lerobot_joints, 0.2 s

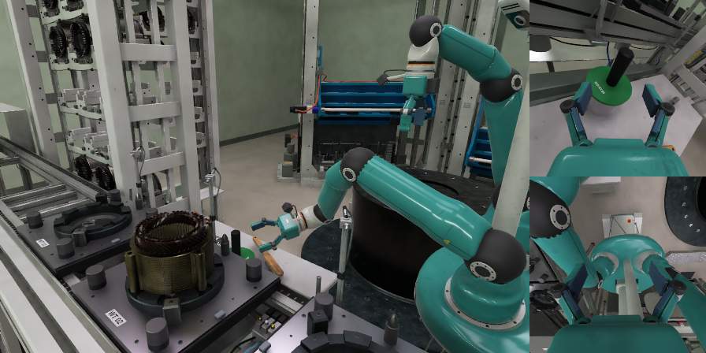R joints -58 25 63 -11 109 56, 300 53 1271, 0 0 -100, 0 -100 0, 96. L joints -9 63 91 -115 78 -15, 663 263 901, 59 75 -29, 80 -50 34, 81. Torso joints 536. Camera 32 948 1430, 62 -71 -33, -75 -66 0
{"right_j1.pos": -58.4, "right_j2.pos": 24.9, "right_j3.pos": 62.7, "right_j4.pos": -10.9, "right_j5.pos": 109.3, "right_j6.pos": 56.4, "right_grip.pos": 100, "left_j1.pos": -9.0, "left_j2.pos": 62.7, "left_j3.pos": 91.2, "left_j4.pos": -114.6, "left_j5.pos": 77.8, "left_j6.pos": -15.0, "left_grip.pos": 85, "t1.pos": 535.7}

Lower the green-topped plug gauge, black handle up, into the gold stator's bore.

{"right_j1.pos": -58.4, "right_j2.pos": 24.9, "right_j3.pos": 62.7, "right_j4.pos": -11.0, "right_j5.pos": 109.3, "right_j6.pos": 56.4, "right_grip.pos": 100, "left_j1.pos": -7.3, "left_j2.pos": 63.3, "left_j3.pos": 92.4, "left_j4.pos": -120.3, "left_j5.pos": 80.7, "left_j6.pos": -18.3, "left_grip.pos": 85, "t1.pos": 535.7}
